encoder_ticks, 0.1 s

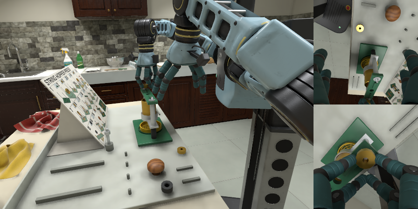R joints 117 13 -98 92 -64 88 9, 409 24 197, 0 0 -100, -37 -93 0, 23, tips 18 -20 130, 19 20 131, -19 6 130, -19 -4 130. L joints 129 95 -83 144 -53 103 89, 262 258 242, 14 -21 -97, 85 53 1, 112, tips 18 66 131, 19 -66 131, -19 -67 131, -19 66 131. Torso joints 656. Base. Camera 229 754 377, 19 -92 -34, -98 -18 -4
3384,2192,936,3098,1325,3046,2154,23,18,-20,130,19,20,131,-19,6,130,-19,-4,130,3514,3130,1099,3683,1444,3224,3064,112,18,66,131,19,-66,131,-19,-67,131,-19,66,131,656,0,0,2048

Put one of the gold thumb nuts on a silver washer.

3392,2181,925,3087,1335,3039,2255,8,18,-8,126,19,0,124,-19,-10,122,-19,12,121,3514,3130,1098,3682,1444,3224,3064,112,18,66,132,19,-66,131,-19,-66,131,-19,66,131,656,0,0,2048
